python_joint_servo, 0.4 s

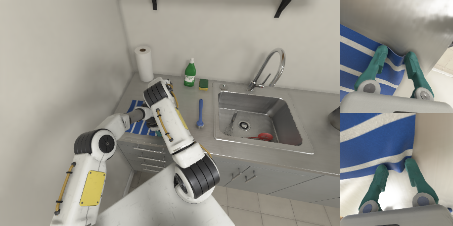R joints 5 66 -29 71 31 52 96, 523 -383 927, -4 -4 -100, 71 -70 0, 29. L joints -32 72 29 59 -19 51 -73, 399 -247 927, -14 -18 -97, -81 59 0, 29. Torso joints 762. Camera 4 -45 1657, 51 -35 -79, -57 -82 0
right.servo_j([0.081, 1.157, -0.513, 1.236, 0.539, 0.903, 1.683])
right.gripper.move(0.029)
left.servo_j([-0.554, 1.259, 0.512, 1.033, -0.332, 0.898, -1.268])
left.gripper.move(0.029)
torso.move(0.762)

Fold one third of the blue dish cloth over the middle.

right.servo_j([0.077, 1.145, -0.509, 1.268, 0.542, 0.886, 1.675])
right.gripper.move(0.021)
left.servo_j([-0.562, 1.282, 0.512, 0.991, -0.332, 0.917, -1.275])
left.gripper.move(0.021)
